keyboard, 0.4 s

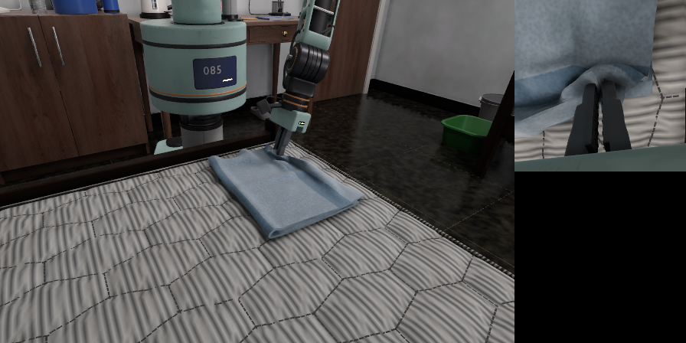R 53 356 689, -26 95 -16, -55 -1 84, 4. Camera 914, 1 50 87, 100 -2 0

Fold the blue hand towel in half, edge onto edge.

> d4 f7 w2 i7 e1 l12 x4
